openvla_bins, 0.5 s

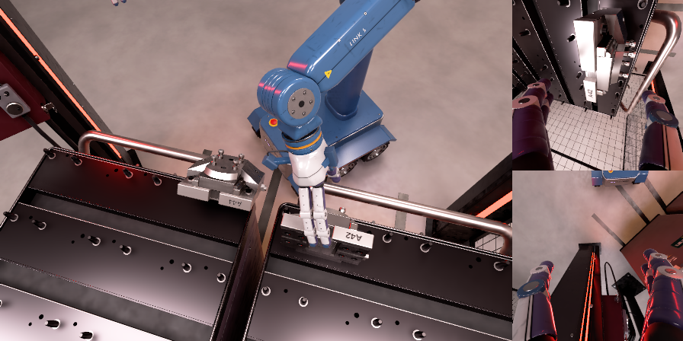R -411 -526 1000, 6 45 89, 48 77 -42, 126, tips 0 -75 146, 12 74 147, -12 74 147. L 129 63 643, 36 72 60, 33 -70 64, 126, tips 0 75 145, 12 -74 147, -12 -74 147. Camera 815, -6 -45 -89

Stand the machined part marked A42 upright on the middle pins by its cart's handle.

128 128 128 128 128 128 255 128 128 128 128 128 128 128 128 128 110 126 141 124 140 137 255 128 128 128 128 128 128 128 128 128
